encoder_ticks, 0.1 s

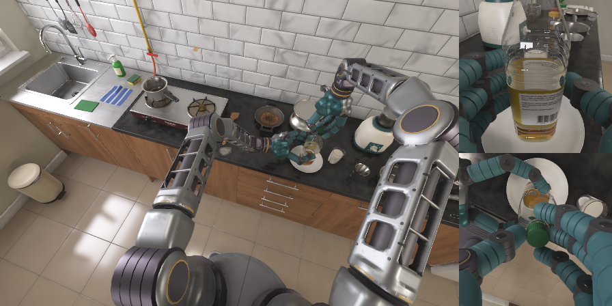R joints 5 59 15 60 144 -68 -102, 876 -186 289, -1 0 -100, 50 -87 0, 31, tips 0 -28 232, 37 10 233, 0 32 235, -37 9 233. L joints 10 88 5 63 83 56 -64, 871 -177 126, 32 -93 -16, -95 -33 0, 73, tips 0 52 232, 37 -49 234, 0 -49 235, -37 -49 234. Torso joints 356. Camera 49 22 1137, 53 18 -83, 32 -95 0
2104,2718,2215,2729,3690,1278,891,31,0,-28,232,37,10,233,0,32,235,-37,9,233,2161,3050,2104,2770,2991,2681,1314,73,0,52,232,37,-49,234,0,-49,235,-37,-49,234,356

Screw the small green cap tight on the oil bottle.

2077,2708,2159,2739,3734,1299,1154,15,0,-5,223,37,1,229,0,16,230,-37,0,229,2161,3049,2105,2772,2992,2681,1316,58,0,27,225,37,-35,232,0,-35,232,-37,-35,232,355
